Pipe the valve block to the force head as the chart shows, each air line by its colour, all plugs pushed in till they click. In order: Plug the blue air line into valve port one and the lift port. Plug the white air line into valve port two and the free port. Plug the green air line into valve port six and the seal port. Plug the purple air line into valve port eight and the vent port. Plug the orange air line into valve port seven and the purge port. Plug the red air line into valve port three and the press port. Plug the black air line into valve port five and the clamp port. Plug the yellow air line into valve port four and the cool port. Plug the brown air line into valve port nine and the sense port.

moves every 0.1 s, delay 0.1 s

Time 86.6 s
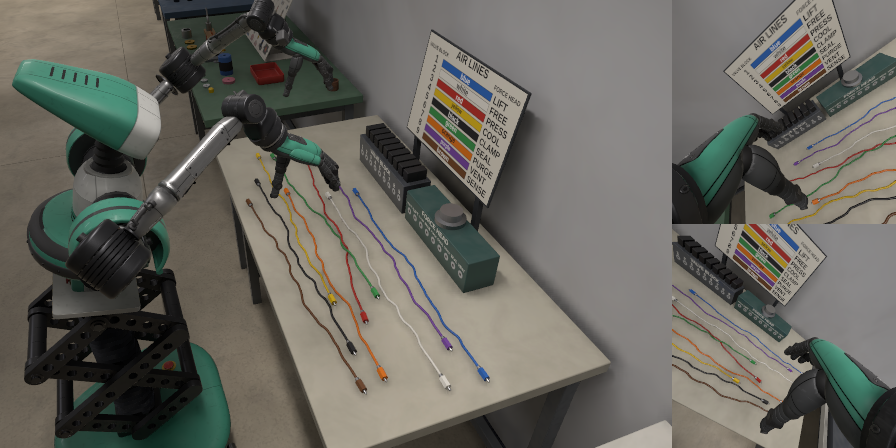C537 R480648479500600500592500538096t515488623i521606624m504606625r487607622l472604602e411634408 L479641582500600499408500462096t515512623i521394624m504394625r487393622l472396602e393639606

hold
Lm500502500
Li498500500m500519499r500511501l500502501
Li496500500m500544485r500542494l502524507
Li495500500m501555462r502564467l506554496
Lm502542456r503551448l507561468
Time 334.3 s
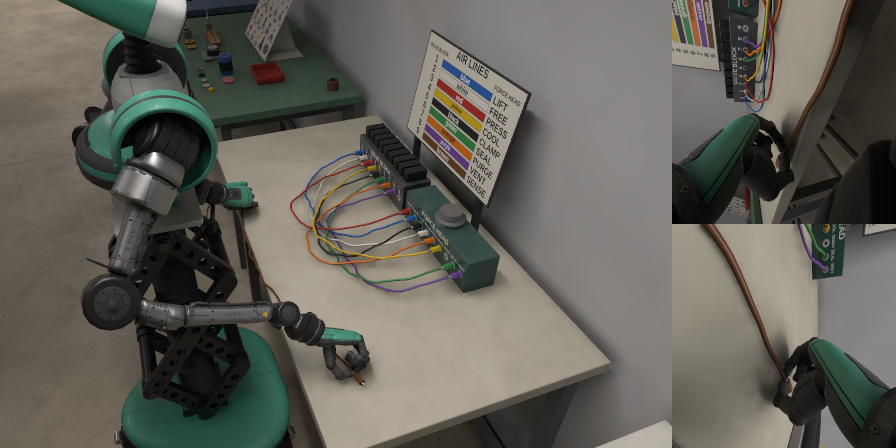C537 R510740435539575447581500559000t518535606i519556607m507543571r490540564l479539557e398670421 L424742591486574565402500479000t517464606i520444608m506455562r490458556l478458551e332678585

R505482504500499500500m500500497r500500497l500500498 L507481501500501500500
R513477508500496500500t500504499i501496499m500500497r500500497l500500498 L517476502499506500500t501494498i500506497r500499499
R521477513501492501500t500503499i501497499m500500497r500500497l500500498 L527477504499511501500t501497499i500504498m500500501r500499500
R529481517501487502500m500500497r500501498l500501498 L535482506499515501500l500500501
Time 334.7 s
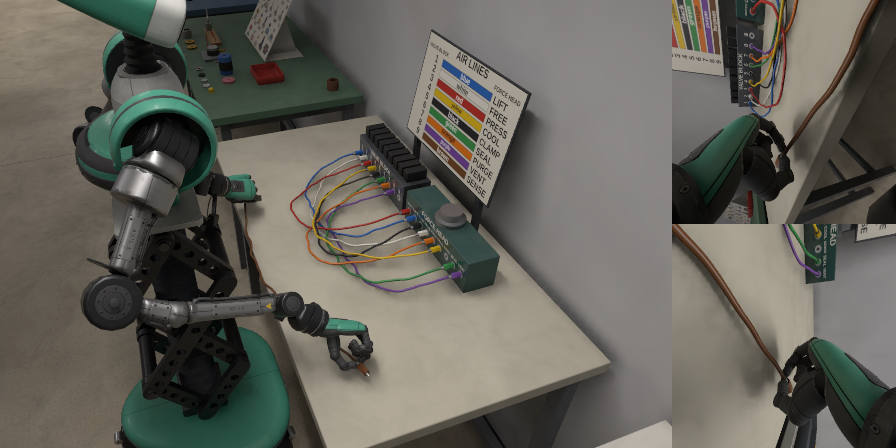C537 R514732438542575449577500564000t518535606i519556608m507543567r491540560l479539554e403666415 L431733592491575566401499487000t517464606i519444608m506455562r490457556l478458551e333679587

R534486520501484502500m500501498 L539486507498517501500t501495497i500505497r500500501e520509526
R536489522501483502500t500504498i500496498l500501499 L541489507498519502500t500494497i500506497
R535490524501483502500t500505498i500495498m500501499r499501499l500501499 L541490506498519502500t501493497l501500500
R531491527501483502500t501506497i501494497m500501498 L541492504498519502500t501492496i502508496r500500499
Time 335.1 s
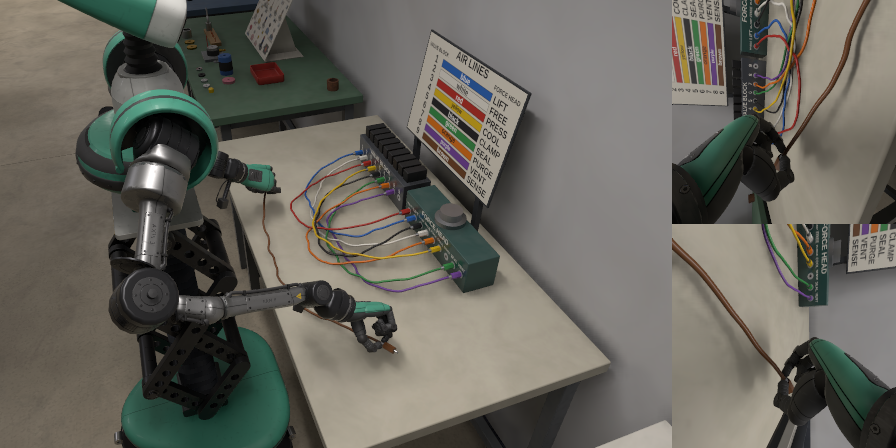C537 R529727448550577461560502580000t517535606i519556608m507544565r490541558l479540552e425655407 L448729594505576564401496513000t517464606i519444608m506455563r490457557l478458552e343683598

R527493529501483502500t501507497i501493496r499501498l500501499 L542494501498519502500i502508495
R523495532501482502500l500501499 L544495499499519502500t501491496i502509495
R520496534501482502500t501508496i502492495r500501499e541483507 L546497496499519502500
R517498536500483502500t501509496i502491495r500501499e531495510 L547499494499519502500
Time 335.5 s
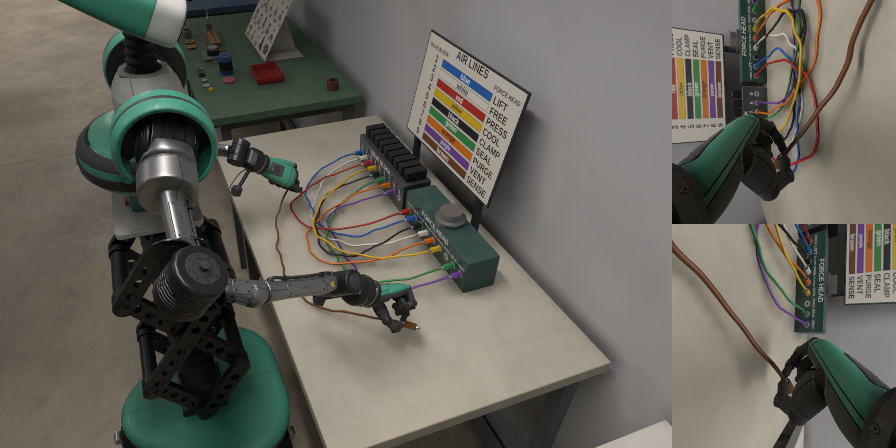C537 R538725460556578472541503591000t518535606i519556608m507545563r490542557l478542551e440646407 L465727595518577561407494535000t518464606i520445609m506455563r490457556l478458551e354686605

R513500540500483502500e526505513 L547500492499518502500
R511501543500482501500r500501499 L548501491500518502500
R510501544500482501500 L548501491500519502500
R510501545500482502500 L548501491500519502500
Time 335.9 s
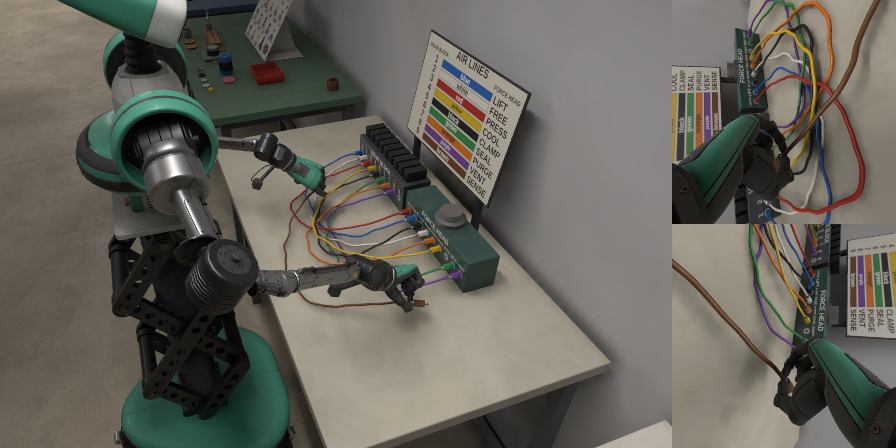C537 R544725479560579487515505599000t518535606i519556608m507545563r490543556l478542551e454649414 L488727591531578554422490561000t517464607i521444609m506455563r490457556l478458551e378687613

R510500545500482502500 L548501491500519502500
R511500545500482501500 L548501491500519502500
R511501544500482501500 L548501491500519502500
R511502542500483501500 L547502492501519502500
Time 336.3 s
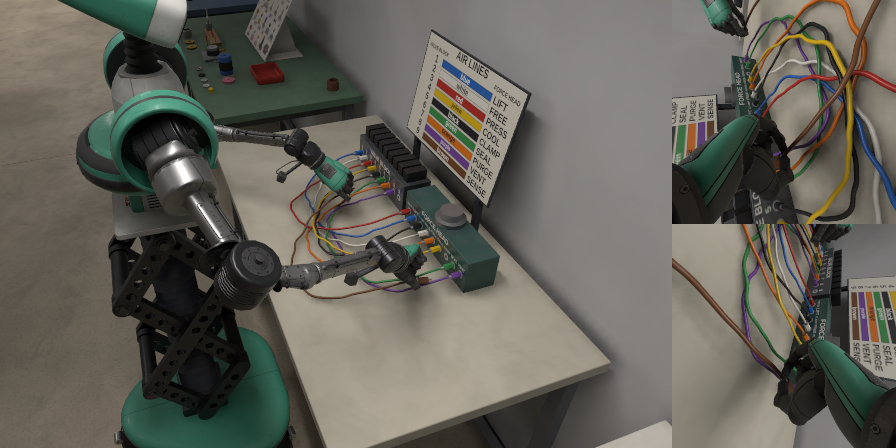C537 R549726498560580502489506599000t518535606i519556608m507545563r490543556l478542551e462658425 L509727587542579545441486580000t517464606i521444609m506455563r490457556l478458551e398683615

R511503540500484501500 L546503492501518502500
R511505533499486502500 L539506493500515503500
R511508526499488504500 L532509494498512504500
R509509517499492504500 L522511496498509504500
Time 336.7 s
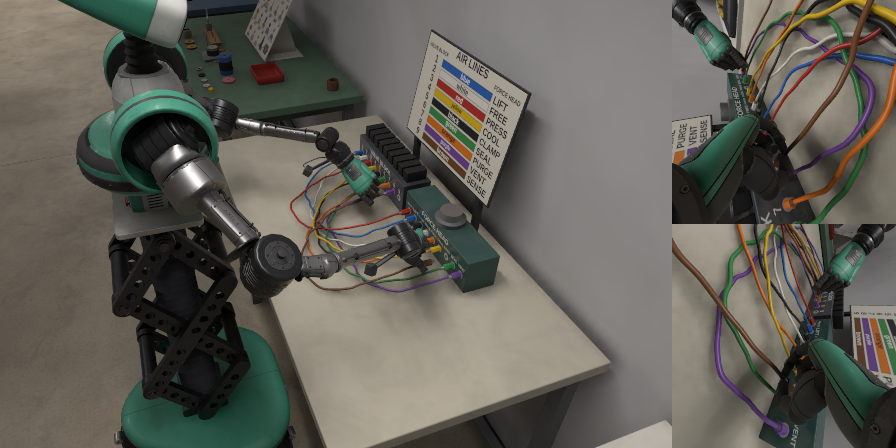C537 R554728513556582513469507595000t518535606i519556608m507545563r490543556l478542551e470665440 L526730584547581535460484590000t517464606i521444609m506455563r490457556l478458551e416676612

R507508511499495504500t501506497i501493496 L514510497498506504500
Ri500494497 L506507499
R500501501t500504498i500495497 Lt501492496i500508495m500500499
Rm500500501r500500501l500500501 Lt501495498i499506497r500499499
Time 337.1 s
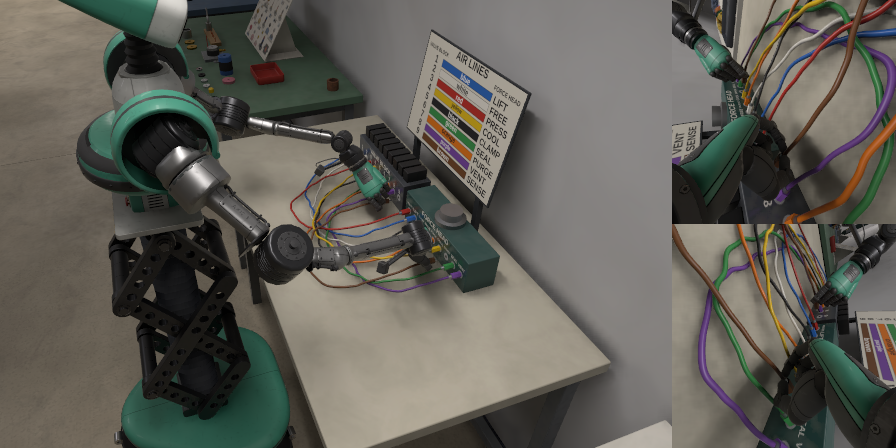C537 R556730516552584514464506593000t518535606i519556608m507545563r490543556l478542551e472666446 L529733583546583531466484593000t517464606i521444609m506455563r490457556l478458551e421674609

Lt501496498i499505497m500501500r500499500
Rm500499501 Lm500501501r500500501
Lm500500502
Ll500501501
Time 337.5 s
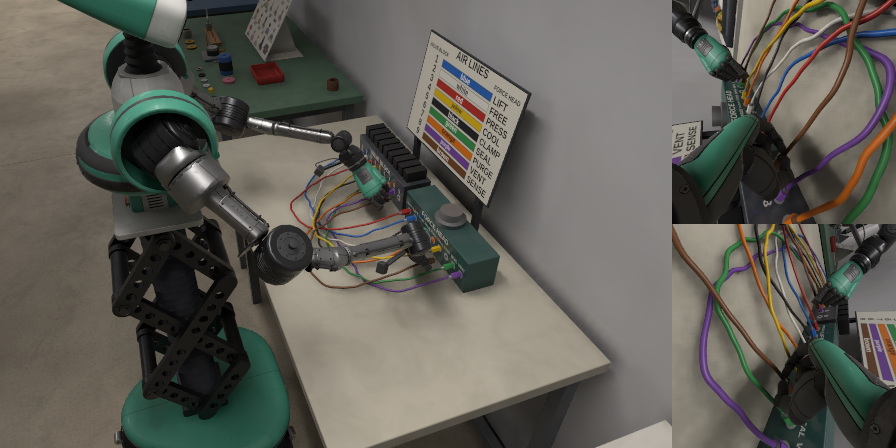C537 R555730516552584514465506593000t517535606i519556608m507544564r490543557l478542552e472666446 L529733583546583531466485593000t517464607i519444609m506456563r490457557l478458551e421674609

hold
R501499500 L501499500
R505499502499499500500 L505499502
R510499504 L509499504500500501500
R512499505500499499500 L512500505
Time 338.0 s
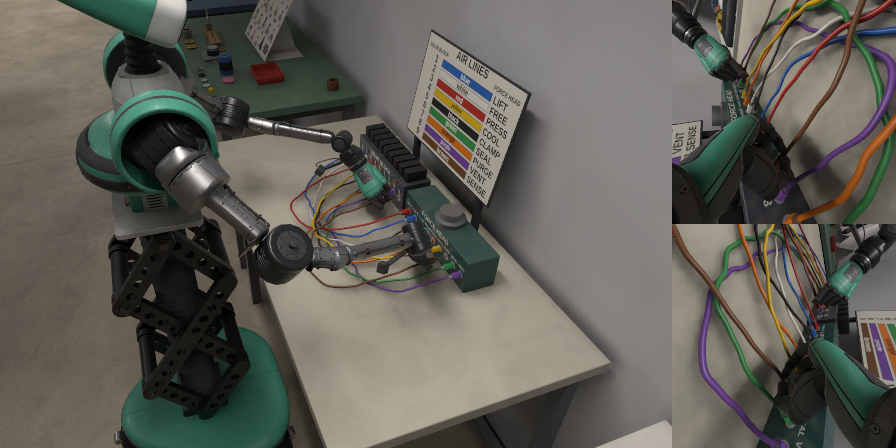C537 R557730516552584514464507593000t517535606i519556608m507544564r490543557l478542552e474665449 L531733584546583531466484593000t517464607i519444609m506455564r490457557l478459552e423673608

R512499505 L512500504500501501500
R510500504 L510499504
R508499504 L508499503
R507499502 L507498504
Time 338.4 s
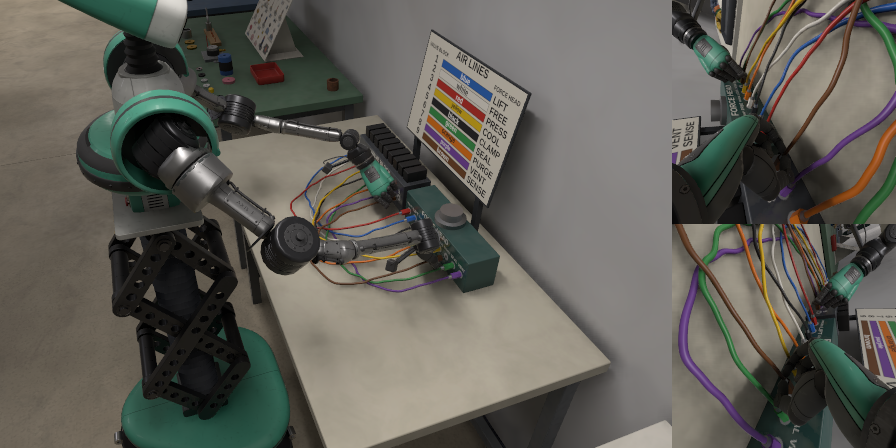C537 R562730518553584515463507593000t517535606i519555608m507544564r490543557l478542552e476665454 L535733586545584530467484593000t518464607i519444609m506455564r490457557l478459552e428671605

R508498502 L507498504
Rt500505498 L506499504500499500500t500494497i501506497
Rt500506497i501494497 Lt499493497i501507496m500500499r500500499l500499499
Rt500507497i501493497m500501499r500500499l501500499 Lt500492497i502508496
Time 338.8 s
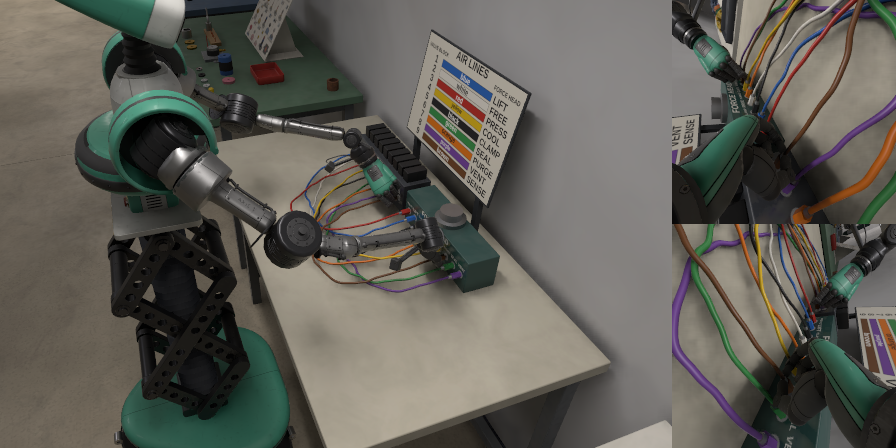C537 R563730518553584515463507593000t518535606i519555608m507544564r490543557l478542552e477665456 L536732586544584530467484593000t519464606i518444609m506455564r490457557l478459552e429670604

Rt500508496i501492496 Lt500491496i502509495
Rt501509496i502492496 Li502510495m500500499
Ri502491495 Lt499491495
hold
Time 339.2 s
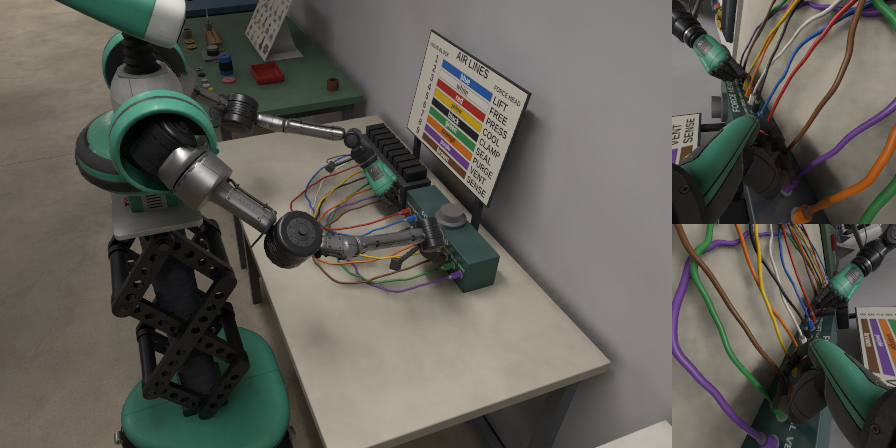C537 R563730519553584514463507593000t518535606i519555608m507545563r490543556l478542551e477665456 L536732586544584530467484593000t519464606i520444609m506455563r490457556l478458551e429670604

R503500501500500500500t500509496
L503500502
R505500501 L504500503500500499500
R507500501 L506500503
